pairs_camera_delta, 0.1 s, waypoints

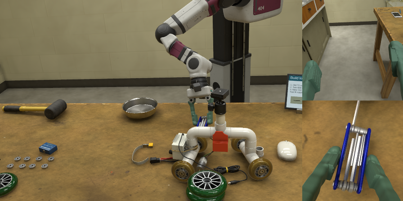R 187 74 1269, 8 99 -12, -87 13 48, 36. L 1092 -351 1560, -14 61 -78, -99 -15 5, 100. Camera 669, -9 -90 -42

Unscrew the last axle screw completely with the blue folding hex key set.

R: position x=+2 y=-2 z=-2 rotation rx=+3.4 ry=-3.9 rz=+7.4 grip=-36 | L: position x=+0 y=+0 z=+0
